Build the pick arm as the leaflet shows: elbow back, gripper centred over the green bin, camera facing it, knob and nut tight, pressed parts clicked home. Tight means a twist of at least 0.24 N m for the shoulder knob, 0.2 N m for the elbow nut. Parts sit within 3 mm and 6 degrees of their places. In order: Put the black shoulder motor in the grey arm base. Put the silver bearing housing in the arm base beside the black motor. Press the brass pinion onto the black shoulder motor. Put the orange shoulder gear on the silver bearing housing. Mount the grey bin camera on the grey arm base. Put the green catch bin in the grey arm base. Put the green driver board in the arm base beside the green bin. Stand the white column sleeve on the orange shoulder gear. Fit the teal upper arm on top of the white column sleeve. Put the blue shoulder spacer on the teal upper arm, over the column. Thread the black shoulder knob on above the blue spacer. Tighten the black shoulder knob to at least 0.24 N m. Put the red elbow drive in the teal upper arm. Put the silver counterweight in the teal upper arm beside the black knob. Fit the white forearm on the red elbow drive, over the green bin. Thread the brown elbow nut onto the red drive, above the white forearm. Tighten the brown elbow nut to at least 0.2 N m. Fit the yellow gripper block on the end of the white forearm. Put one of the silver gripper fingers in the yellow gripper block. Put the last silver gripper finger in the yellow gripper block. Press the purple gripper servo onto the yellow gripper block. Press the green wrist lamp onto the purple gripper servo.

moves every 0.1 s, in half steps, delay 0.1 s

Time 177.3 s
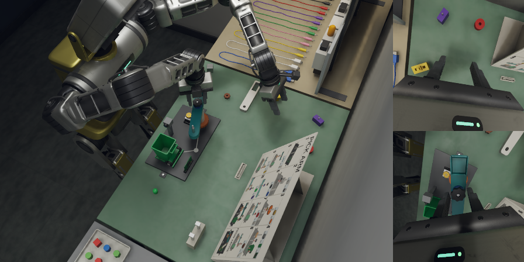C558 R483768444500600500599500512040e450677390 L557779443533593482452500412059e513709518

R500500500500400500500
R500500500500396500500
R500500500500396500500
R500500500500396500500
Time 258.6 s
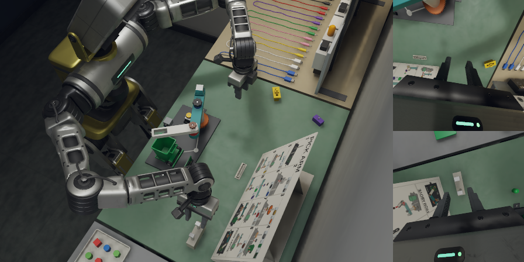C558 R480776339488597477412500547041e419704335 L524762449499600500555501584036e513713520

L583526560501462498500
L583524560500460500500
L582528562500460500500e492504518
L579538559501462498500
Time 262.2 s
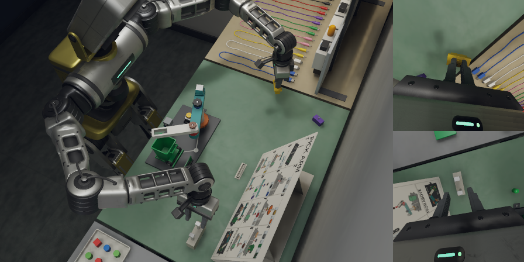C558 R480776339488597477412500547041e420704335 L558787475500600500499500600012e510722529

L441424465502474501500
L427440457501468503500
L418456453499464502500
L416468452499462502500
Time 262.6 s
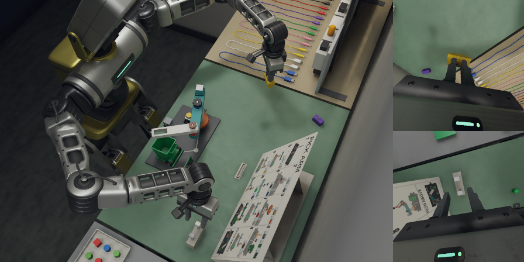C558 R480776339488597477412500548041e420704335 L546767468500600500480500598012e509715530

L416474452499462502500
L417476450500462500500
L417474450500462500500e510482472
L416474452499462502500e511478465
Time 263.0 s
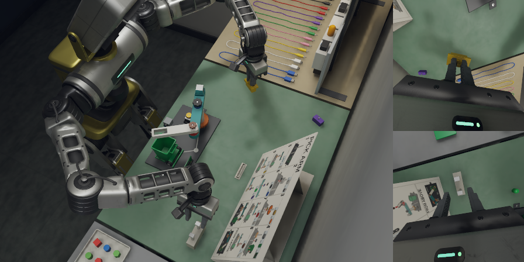C558 R480776339488597477412500547041e420704335 L529761458501600500454500589012e510713528

L416474452499462502500
L418474453499462502500
L417474450499462502500
L417474450500462500500
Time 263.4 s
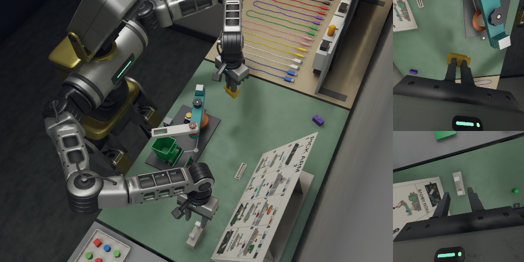C558 R480776339488597477412500547041e420704335 L513756449500600500434500575012e513709520

L416474452500462500500
L416474452499462502500
L417474450499462502500e499464428
L417474450499462502500e494458425
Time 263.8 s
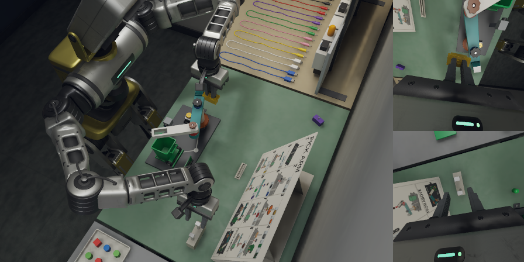C558 R480776339488597477412500547041e420704335 L493750438500600500414500552012e515704506

L418474453500462500500
L418474453500462500500
L417474450499462502500
L417476450499462502500
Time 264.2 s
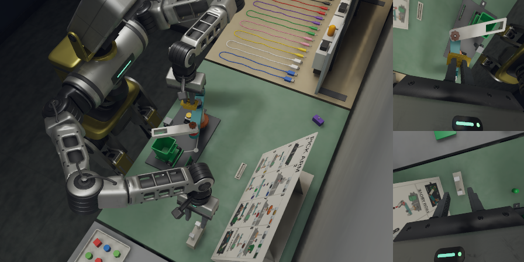C558 R480776339488597477412500547041e420704335 L475744427500600500403500526012e512695489

L416486452500462500500
L422502455500464500500
L437532464497472501500
L458556475497480501500
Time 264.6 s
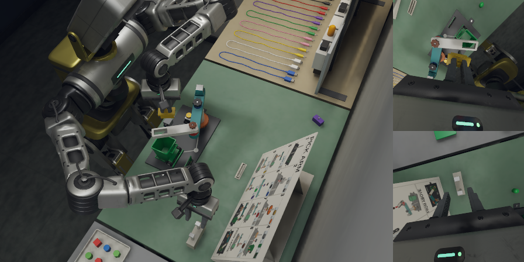C558 R480776339488597477412500547041e420704335 L460741418500600500400500502012e505688472

L479558489
L492544494500496500500
L498522499
hold
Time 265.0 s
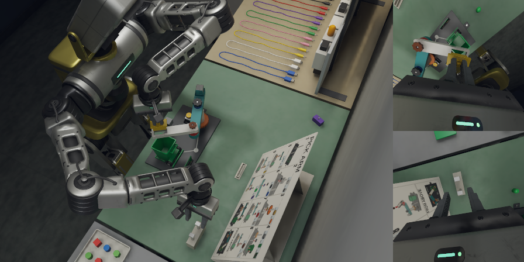C558 R480776339488597477412500547041e420704335 L452752414500600500401500490012e503691465

hold
hold
L500500500
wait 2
L500502500495500502500
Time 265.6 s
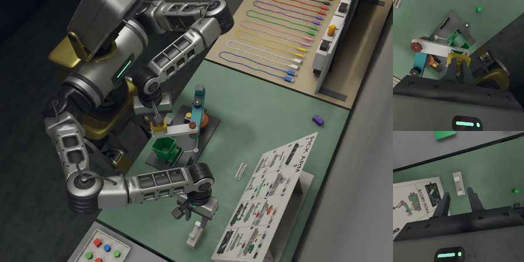C558 R480776339488597477412500547041e420704335 L452753414500600500401500489012e503691465

L502502501488498503500
L501502503484498506500
L501502503484500506500
L501502503482500505500
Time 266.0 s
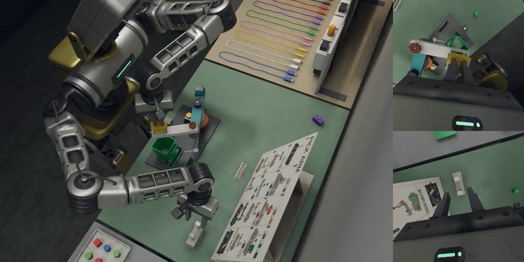C558 R480776339488597477412500547041e420704335 L452754414497600491401496489012e505692468

L501502503483498504500
L501500503485498504500e508500526
L499502502489500504500
L500504500
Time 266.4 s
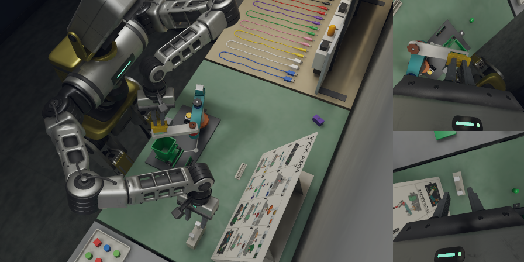C558 R480776339488597477412500547041e420704335 L452754415494598480401491489012e508693474

L500508500
L504510502
L505508504
L502506501508500497500
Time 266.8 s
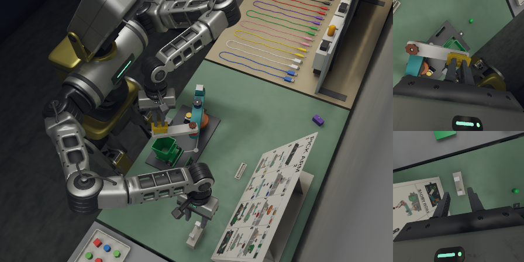C558 R480776339488597477412500547041e420704335 L452755415493597478401491489012e508694475

L499506497520500494500
L499508493530500491500
L497508492531500489500
L498504495520500494500
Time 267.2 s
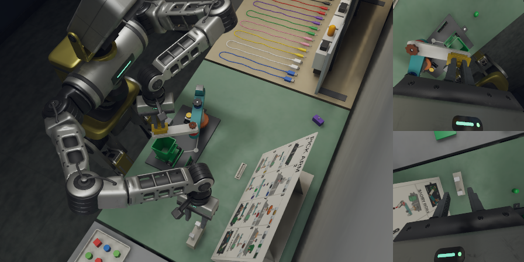C558 R480776339488597477412500547041e420704335 L452757414497600494401497488012e506693469

hold
hold
hold
L500510500
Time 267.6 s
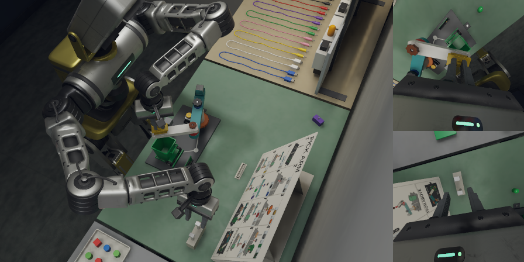C558 R481776339488597477412500547041e420704335 L452757413499600500401499488012e503693464

L500520500
L498522499
L498518499
L500510500
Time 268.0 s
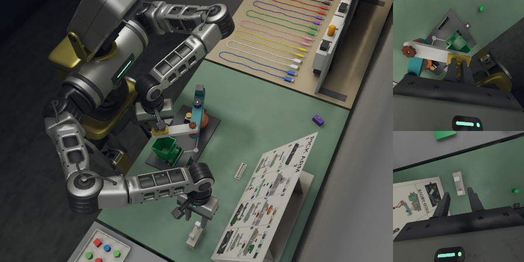C558 R480776339488597477412500547041e420704335 L452760413499600500401499488012e503694463

hold
hold
L500502500500500500513
hold
hold
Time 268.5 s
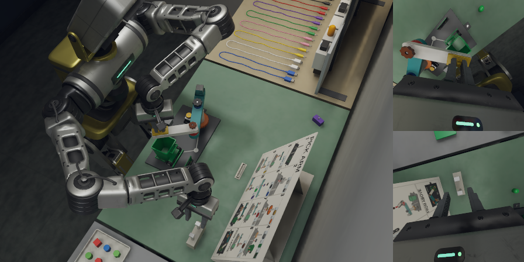C558 R480776339488597477412500547041e420704335 L452761413499600499401499488014e503695463

hold
L500500500
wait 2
R500516500 L500480500
R499532502 L500460500
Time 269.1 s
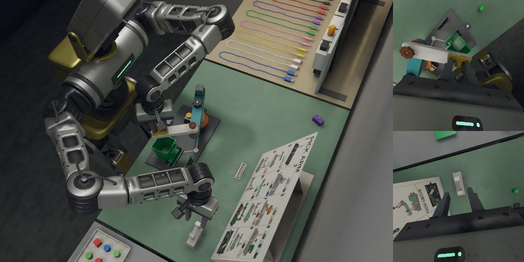C558 R481777339488597477412500547041e420704335 L452761413499600500401499488025e503695463

R499540502 L501454498
R502538501 L500462500
R500530500 L500478500
R500522500
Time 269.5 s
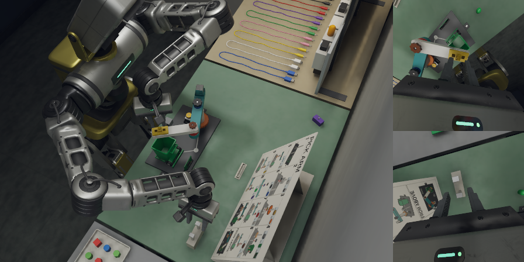C558 R481785339487597477412500548041e421708335 L452753413499600499401499488025e502691465

hold
hold
R500500500
R500500500500500500460
R500500500500500500460
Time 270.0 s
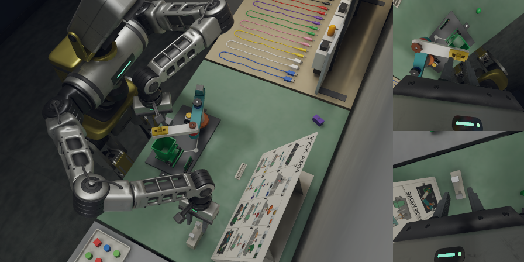C558 R481787339488597477412500547041e421709335 L452752413499600499401499488025e502691465

R500500500500500500470
hold
hold
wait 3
L514484504498498499500
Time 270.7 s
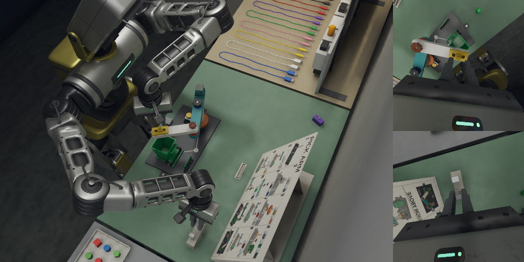C558 R481787339488597477412500547015e421709335 L452753413499600499401499488025e502691465

R500496500 L532472507496496498503
R499476502e497482501 L561486511490494498500
R499452502 L585510515486492498500
R499424502 L600524520486490498500
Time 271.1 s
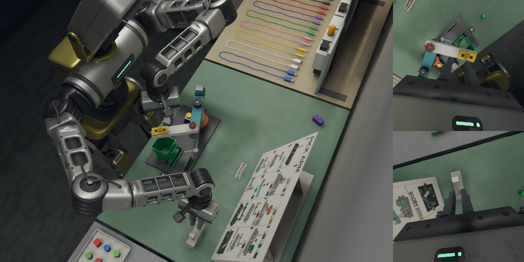C558 R480783339488597477412500547015e421708335 L461750415501600494401500485028e505690471

R498404505500502500500 L605526520484490497500
R492396518500508500500 L605526520485490495500
R482402536499514502500 L606526522485488495503
R472416558499522502500 L607524521485488495500
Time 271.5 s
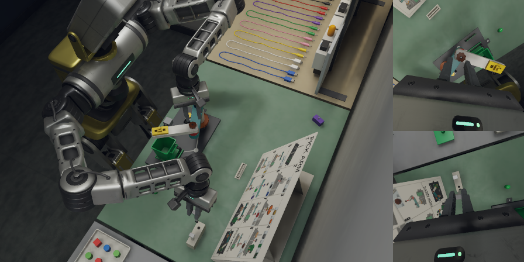C558 R479763342488597478414501551015e418700335 L483755419503599483403500478028e513697491

R465430574500528500500e494458513 L607526521483488495505e505528583
R460448587502532501500e498460514 L607524521483490495500
R456458594502536501500 L606524522485490494500
R456464596501538503500 L607524521485488494500
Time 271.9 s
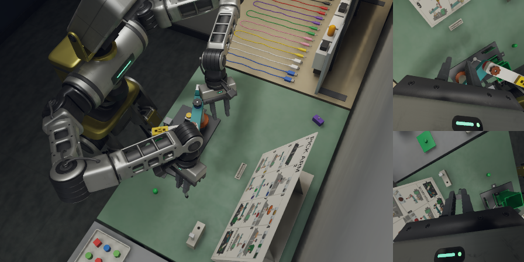C558 R471750358483597481426500567015e416691337 L506760424508596472405499470033e514703508

R456464596500538500500 L607526521484488493503
R455464598500536500500 L607524521484488493500
R455464598502536501500 L606522522484488493500
R457466599502538501500e511460531 L607522521485490494500
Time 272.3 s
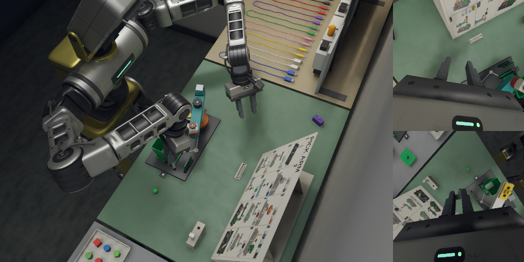C558 R463743376479597485444501583015e417684341 L526765427514592463407500463036e513710520

R457466599502538501500e511454535 L607524521485490494503
R457464599502538501500e510454537 L607524521484488491500
R457468597502536501500e509458539 L606522522484488491500
R461490590502534501500 L607522521484488491500
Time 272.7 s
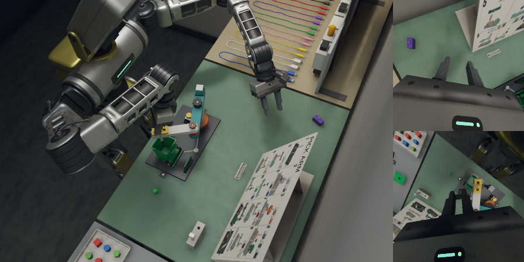C558 R453734399476597492471501596015e419675348 L551771433523586454411500455039e512715524

R468514578502530501500 L609522521484488491503
R481530548502518501500 L607524521486490492500
R492534523502508501500 L607524521486490492500
R498524505 L605528520485488489500
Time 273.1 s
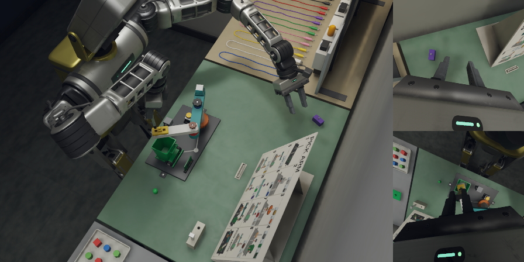C558 R447737412474597496487501599015e422670354 L574776438532579447415500448042e512721523

R500510500 L599534517487488490500
L578550512490492493500
L554562506492494494503
L529558504
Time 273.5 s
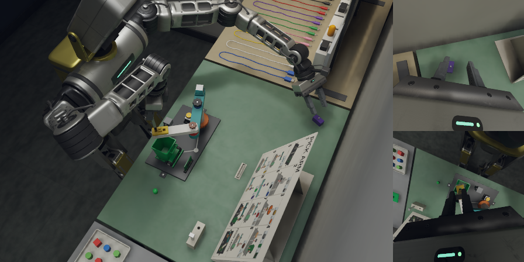C558 R447739413474597497488500599015e423671354 L592783441539573444418500443042e513729515

L511544500
L502522496
L499508497
hold
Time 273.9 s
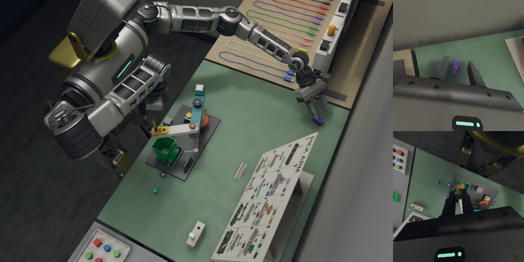C558 R447739413474597497488500599015e423671354 L596793442541571443419500441045e513736510

hold
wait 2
R499504502
R497510501
R498512499
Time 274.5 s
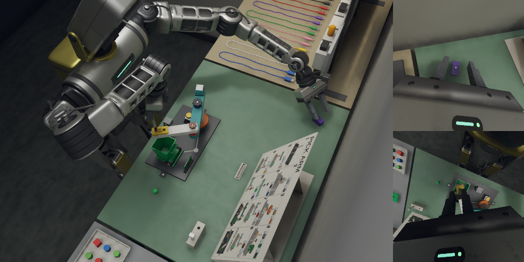C558 R447740413474597497488500599015e424671354 L596793442541571443419500441045e513736510

R501510498
R500510500
R500510500
R500508500
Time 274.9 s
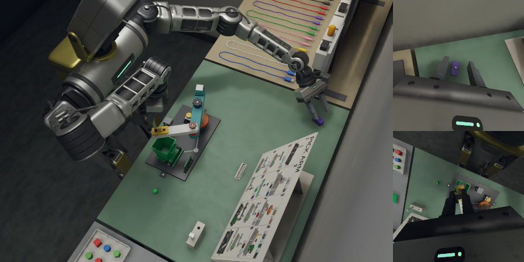C558 R447742413474597497488500599015e424672354 L596793442541571443419500441045e513736510

hold
hold
hold
R500516500
R500536500
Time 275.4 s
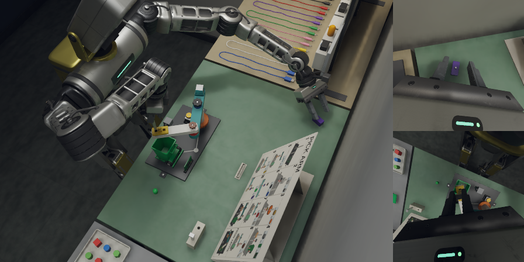C558 R447743413474597497488500599015e425673354 L596793442541571443419500441045e513736510

R500554500
R500562500e523516503
R500556500
R500544500
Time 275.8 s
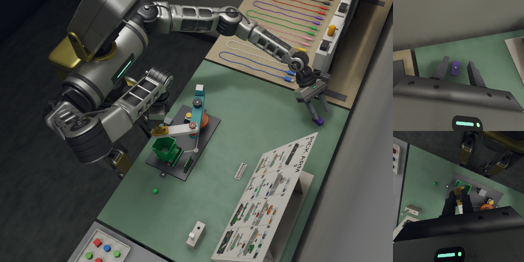C558 R446753413474596497488500599015e429676354 L596793442541571443419500441045e513736510

R500532500
R500522500
R500510500
hold
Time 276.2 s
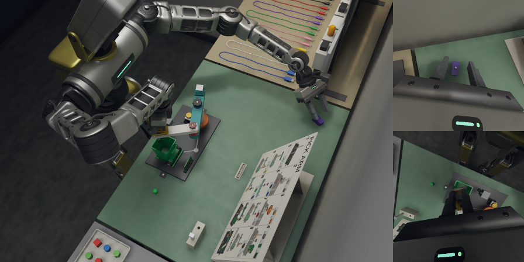C558 R447761413474597497488500599015e432679355 L596793442541571443419500441045e513736510

hold
R500502500500500500510
R500502500500500500508
hold
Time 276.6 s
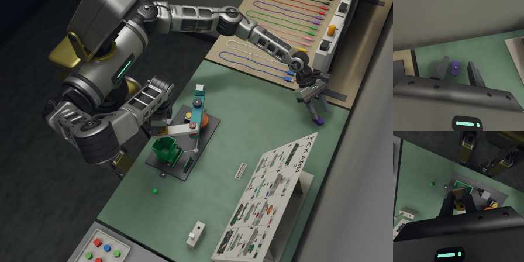C558 R447761413474597497488500599025e432679355 L596793442541571443419500441045e513736510

hold
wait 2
R501474498
R503452493500498500503
R513444464502488496500 L500500500
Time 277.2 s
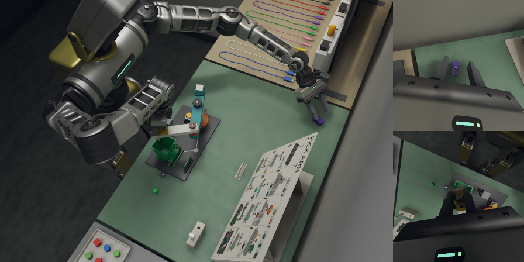C558 R447759412474597497488500599023e431678355 L596793442541571443419500441045e513736510

R524452434501478494500
R533478410501470492500
R540506399501466492504e454530451
R540522393503464493500e455536454
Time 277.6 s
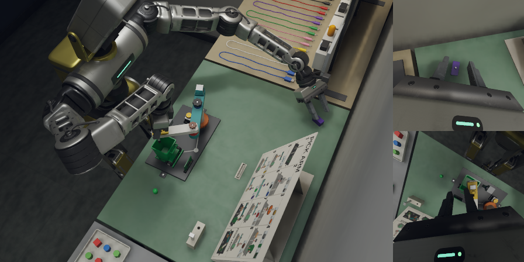C558 R451750400479598495474500597026e421678347 L596793442541571443419500441045e513736510

R540522393504462491500
R539522395504462491500
R541524396504464491504
R544524395504464491500
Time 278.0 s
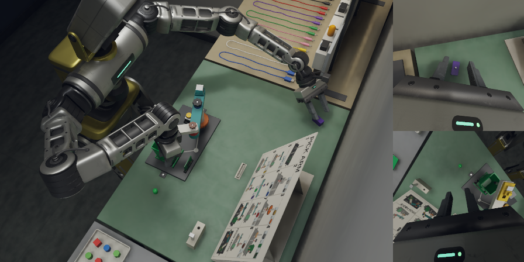C558 R459753381486599494452499588030e411687337 L596793442541571443419500441045e513736510

R542522394504464491503
R541522396506462492500
R540524398506462492500e485524489
R540530399505464493500
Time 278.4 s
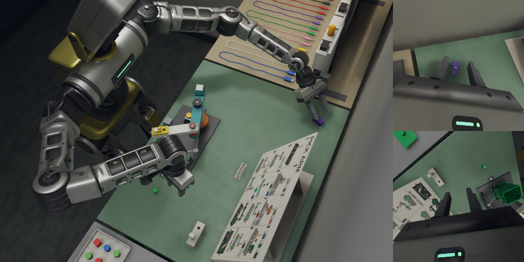C558 R468759356494600495428499570037e405695332 L596793442541571443419500441045e513736510

R537536405505466493503
R530554426504474495500
R522568449504482495500
R513564475
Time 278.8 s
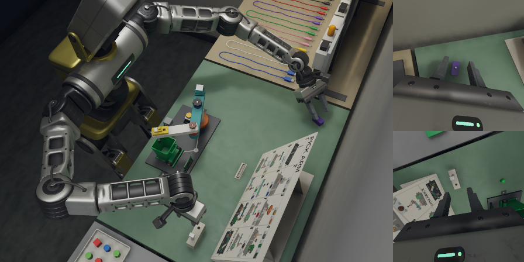C558 R476767336499600499414500551040e405701331 L596793442541571443419500441045e513736510

R505548489501496498500
R503524499
R500508500
hold
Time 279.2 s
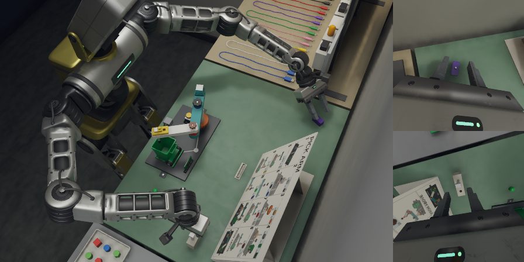C558 R477777333500600501412500547040e407706330 L596793442541571443419500441045e513736510

hold
hold
R502516501
R501532503
R501540503
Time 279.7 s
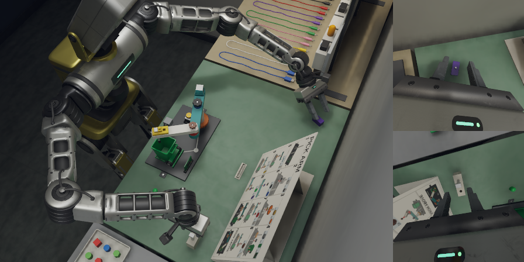C558 R477777333500600500412500547040e407706330 L596793442541571443419500441045e513736510

R500536500
R500530500
R500522500
hold
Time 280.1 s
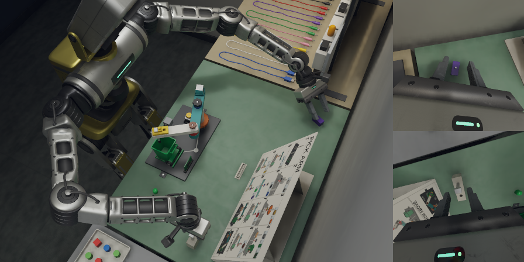C558 R477786333500600500412500547040e408710330 L596793442541571443419500441045e513736510

hold
hold
R500500500500500500460
hold
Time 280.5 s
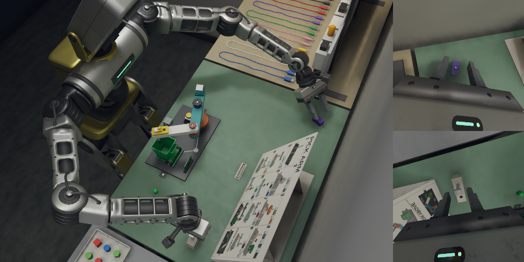C558 R477787333500600500412500547040e409710330 L596793442541571443419500441045e513736510

hold
hold
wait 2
R500478500
R500452500e493474501
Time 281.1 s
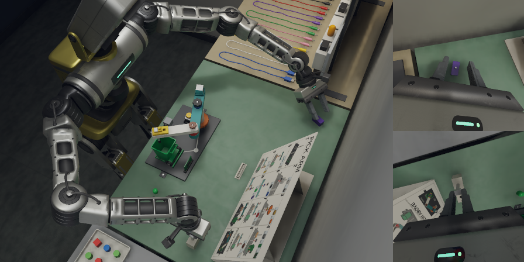C558 R477787333500600500412500547015e409710330 L596793442541571443419500441045e513736510

R501424503
R498408510500502500500
R492408529500510500500
R486416551499518502500
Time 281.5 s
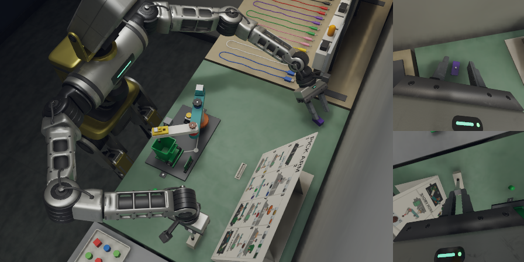C558 R477776333500600500412500547015e406704330 L596793442541571443419500441045e513736510

R480436574499526502500
R478452591500530500500e492466508
R475464596502534501500
R475466598502534501500
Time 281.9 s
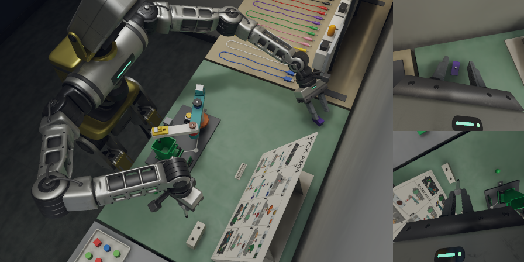C558 R473758348501600499422501562015e403697331 L596793442541571443419500441045e513736510

R474468600502534501500
R476468601500534500500
R476466599502534501500
R475466598502534501500e524456526
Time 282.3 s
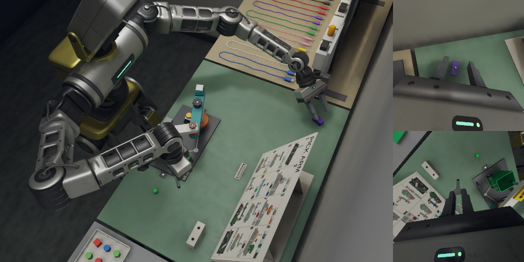C558 R468751369500600499440501580015e405691334 L596793442541571443419500441045e513736510

R475466598502534501500e526450531
R475468598500534500500e530450537
R476468599500534500500e531452540
R475466598503534499500e529450548
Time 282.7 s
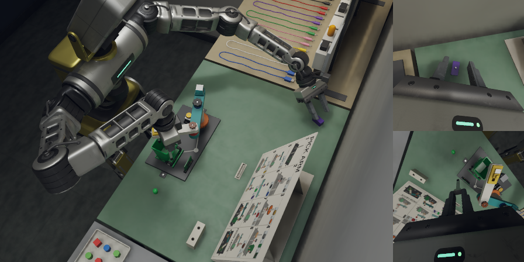C558 R463744390500600499461501592015e411681341 L596793442541571443419500441045e513736510

R477468593503532499500e528450551
R479476583502528501500e525456552
R486496557502520501500
R493512532500512500500
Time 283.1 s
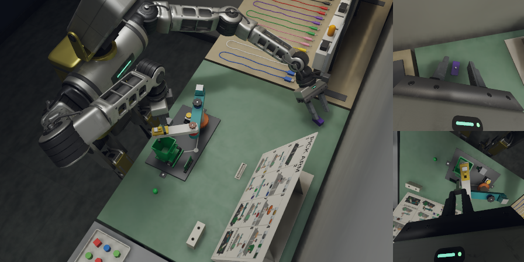C558 R457738410501600500483500599015e417670351 L596793442541571443419500441045e513736510

R498514510
hold
hold
R500500500
